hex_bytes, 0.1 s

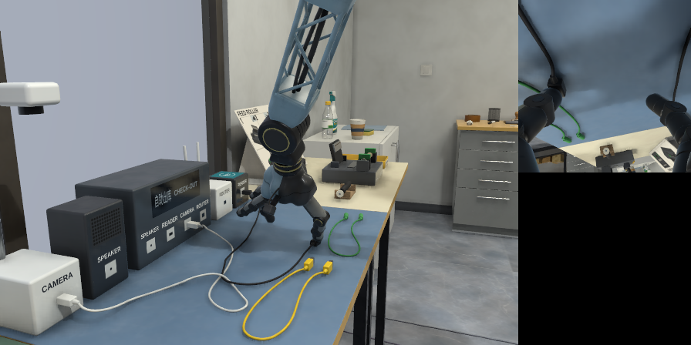R 74 337 994, 10 87 49, -84 -19 50, 102, tips 0 -64 176, 30 124 158, 0 61 178, -30 125 157. Camera 382, 0 21 98, 100 1 0

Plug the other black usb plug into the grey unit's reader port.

803821808800800800548800800800800800800800800800800800800
